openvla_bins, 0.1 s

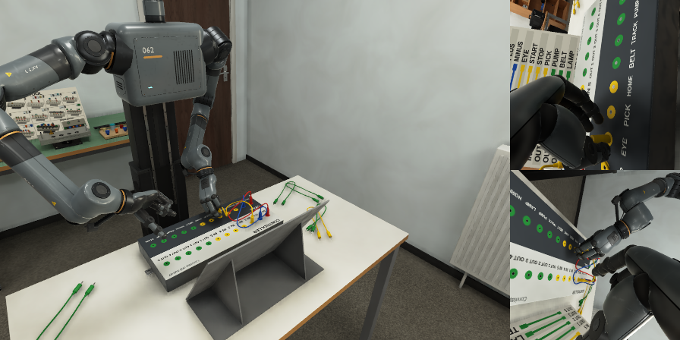R -247 147 876, 73 62 29, 4 -47 88, 68, tips 16 -13 122, 29 101 125, 6 44 75, -13 41 66. L -146 156 1163, 43 79 43, 3 -49 87, 25, tips 17 -26 123, 25 -67 124, 6 -67 125, -13 -40 67. Base. Camera 763, 2 -89 -46

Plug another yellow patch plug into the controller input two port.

124 131 124 129 139 132 156 128 128 128 128 126 128 128 128 128 128 128 128 122 123 125 128 128 128 64 128 128 128 128 128 128 128 128 128 128 128 128 128 128 128
